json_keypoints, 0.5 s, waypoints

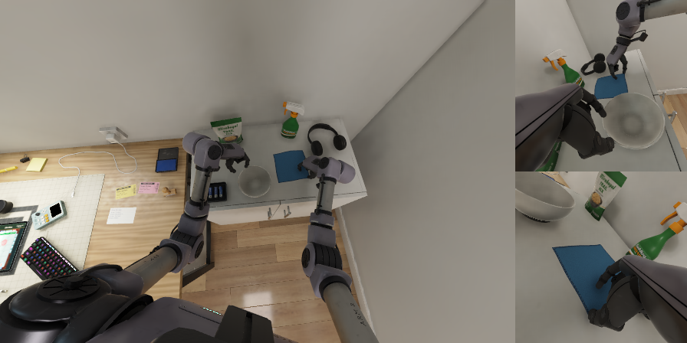R 571 -118 76, 0 0 -100, 58 82 0, 23, tips 15 20 124, 23 73 125, 5 44 74, -11 40 66, -27 37 60. L 461 171 196, -18 -16 -97, -77 64 4, 23, tips 15 -20 124, 23 -72 126, 5 -44 74, -11 -40 66, -27 -38 60. Base. Camera 213 16 870, 35 11 -93, 29 -96 0
{"right": {"points": [571.1, -118.3, 196.2, 558.6, -135.6, 76.2, 583.2, -100.6, 76.2], "thumb": [14.9, 20.4, 124.0], "index": [22.8, 72.6, 125.4], "middle": [5.0, 43.6, 74.5], "ring": [-11.3, 40.3, 66.4], "little": [-27.0, 37.5, 59.8]}, "left": {"points": [482.6, 190.0, 312.3, 444.2, 184.3, 196.7, 476.9, 156.8, 195.2], "thumb": [15.3, -20.3, 124.5], "index": [22.8, -72.4, 125.5], "middle": [5.0, -43.8, 73.9], "ring": [-11.3, -40.3, 66.0], "little": [-27.0, -37.5, 60.0]}, "base": [0.0, 0.0, 0.000]}

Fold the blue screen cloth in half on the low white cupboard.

{"right": {"points": [571.5, -118.7, 190.6, 559.1, -135.9, 70.6, 583.6, -101.0, 70.7], "thumb": [15.4, 21.7, 124.9], "index": [22.7, 72.2, 125.5], "middle": [5.0, 43.6, 74.7], "ring": [-11.3, 40.3, 66.5], "little": [-27.0, 37.5, 60.0]}, "left": {"points": [482.6, 190.0, 312.3, 444.2, 184.2, 196.8, 476.9, 156.8, 195.2], "thumb": [15.2, -20.0, 124.5], "index": [22.7, -72.1, 125.6], "middle": [5.0, -43.7, 74.7], "ring": [-11.2, -40.3, 65.9], "little": [-26.8, -37.3, 59.5]}, "base": [0.1, -0.1, 0.000]}
